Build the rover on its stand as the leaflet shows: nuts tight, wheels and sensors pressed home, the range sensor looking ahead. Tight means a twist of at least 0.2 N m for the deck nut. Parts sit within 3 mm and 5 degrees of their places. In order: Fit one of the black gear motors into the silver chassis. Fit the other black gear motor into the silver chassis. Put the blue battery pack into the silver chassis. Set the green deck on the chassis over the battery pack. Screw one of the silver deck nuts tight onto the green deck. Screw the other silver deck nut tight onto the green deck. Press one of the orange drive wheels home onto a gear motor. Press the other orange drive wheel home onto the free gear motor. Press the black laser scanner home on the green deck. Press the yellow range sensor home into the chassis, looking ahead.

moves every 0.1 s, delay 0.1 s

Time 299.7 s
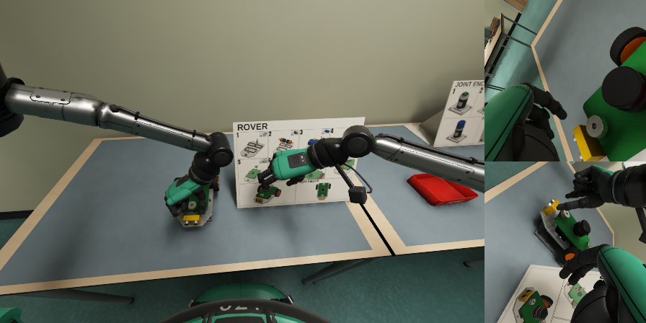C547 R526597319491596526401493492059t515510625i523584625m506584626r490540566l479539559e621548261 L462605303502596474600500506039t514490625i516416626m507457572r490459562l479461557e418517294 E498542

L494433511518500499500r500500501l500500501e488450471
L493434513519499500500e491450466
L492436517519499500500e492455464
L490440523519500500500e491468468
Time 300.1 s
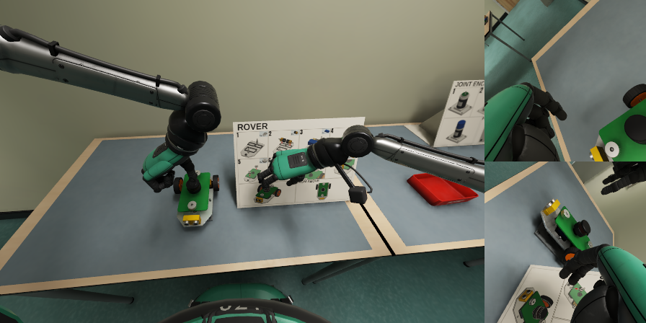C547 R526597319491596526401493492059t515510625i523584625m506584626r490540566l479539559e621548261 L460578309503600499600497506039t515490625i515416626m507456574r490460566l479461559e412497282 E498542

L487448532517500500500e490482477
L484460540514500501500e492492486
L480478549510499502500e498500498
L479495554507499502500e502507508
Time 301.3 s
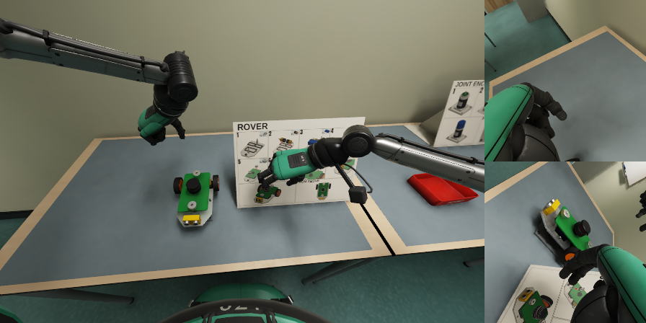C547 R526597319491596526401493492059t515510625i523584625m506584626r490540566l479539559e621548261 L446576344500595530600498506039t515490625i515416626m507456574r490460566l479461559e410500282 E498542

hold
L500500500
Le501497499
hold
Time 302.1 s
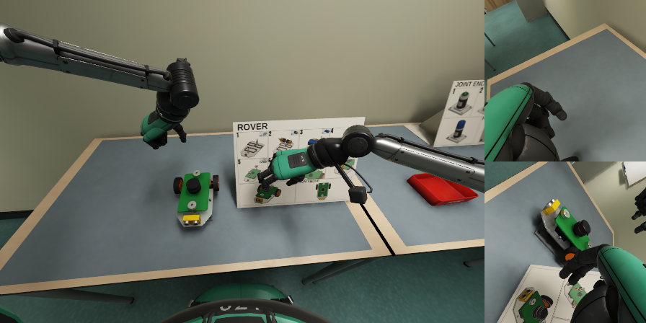C547 R526597319491596526401493492059t515510625i523584625m506584626r490540566l479539559e621548261 L446578344500595530600498506039t515490625i515416626m507456574r490460566l479461559e411500283 E498542

hold
hold
hold
hold
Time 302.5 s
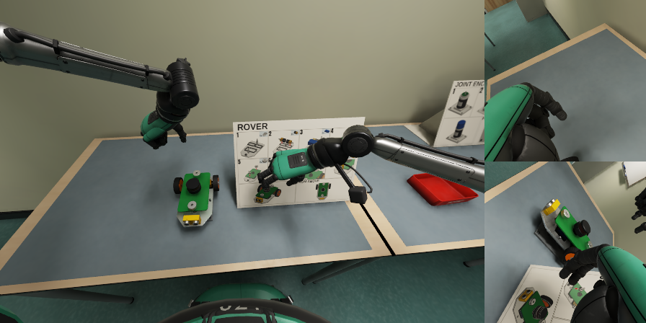C547 R526597319491596526401493492059t515510625i523584625m506584626r490540566l479539559e621548261 L446578344500595530600498506039t515490625i515416626m507456574r490460566l479461559e411500283 E498542

done
